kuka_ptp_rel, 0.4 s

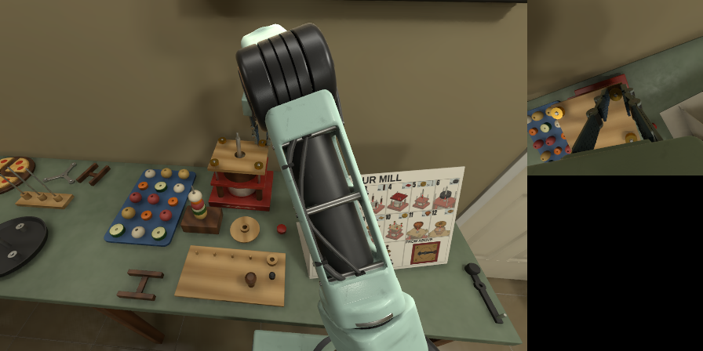R joints -34 43 -24 73 14 57 16, 647 189 213, 20 -2 -98, -10 -100 0, 27. Torso joints 449. Base. Head 4 46. Camera 0 140 706, 69 5 -72, 7 -100 0

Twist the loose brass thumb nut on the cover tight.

PTP_REL {A1 -4.54, A2 3.31, A3 -6.80, A4 -3.69, A5 1.37, A6 4.53, A7 24.15}
GRIP(17.4)
